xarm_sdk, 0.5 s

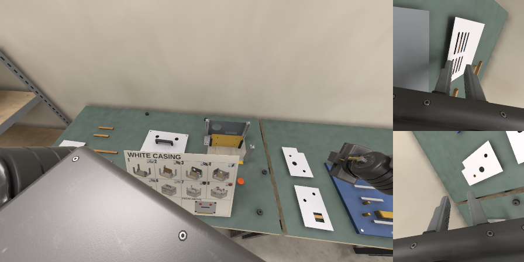R 582 -261 256, 67 1 -74, -74 0 -67, 29. L 62 852 51, 76 30 -58, 54 21 81, 20. Base. Camera 115 37 733, 54 31 -78, 49 -87 0
right.set_servo_cartesian([581.6, -260.6, 255.7, -137.9, 0.1, -89.6])
right.set_gripper_position(228)
left.set_servo_cartesian([62.4, 851.9, 51.4, 125.6, -0.1, 111.2])
left.set_gripper_position(158)
base.move(0.0, 0.0, 0.0)

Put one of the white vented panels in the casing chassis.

right.set_servo_cartesian([582.6, -260.1, 255.3, -137.9, 0.0, -89.6])
left.set_servo_cartesian([73.1, 857.5, 23.8, 126.1, -0.1, 111.8])
